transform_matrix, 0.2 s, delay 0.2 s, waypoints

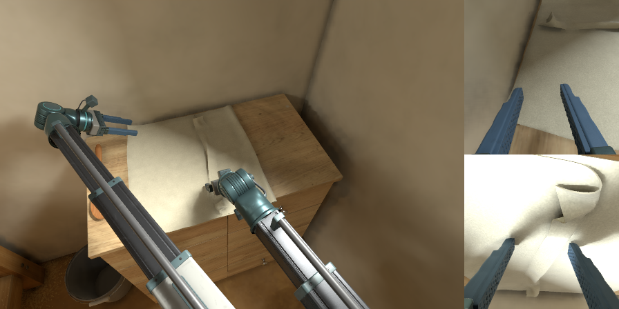R 460 482 897, 40 42 -81, -71 71 2, 70. L 496 846 945, 67 -43 -61, -55 -84 0, 48. Camera 68 258 1624, 56 26 -79, 44 -90 1
right matrix: -0.582 -0.707 0.401 0.460 -0.568 0.707 0.421 0.482 -0.582 0.017 -0.813 0.897; gripper: 0.070
left matrix: 0.506 -0.547 0.667 0.496 -0.335 -0.837 -0.433 0.846 0.795 -0.004 -0.607 0.945; gripper: 0.048

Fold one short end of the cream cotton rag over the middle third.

right matrix: -0.591 -0.705 0.393 0.452 -0.567 0.709 0.420 0.490 -0.574 0.026 -0.818 0.897; gripper: 0.080
left matrix: 0.508 -0.544 0.668 0.497 -0.335 -0.839 -0.429 0.846 0.794 -0.006 -0.608 0.944
